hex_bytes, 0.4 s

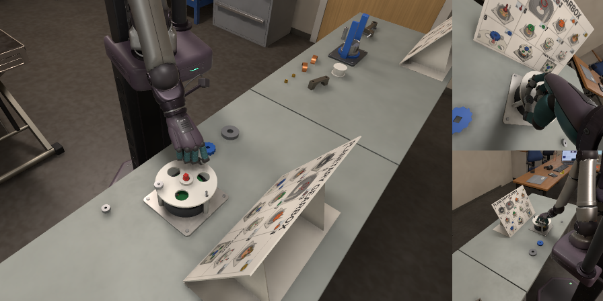R -48 651 603, 0 100 0, 56 -1 -83, 6, tips 12 32 107, 23 62 109, 6 45 70, -10 42 62, -22 41 56. Base. Camera 1518, 5 71 70, 100 -7 0

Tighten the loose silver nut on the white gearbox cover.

800800800800800800FFF81B7D780D7DB83D80A800800800800800800800800800800800800
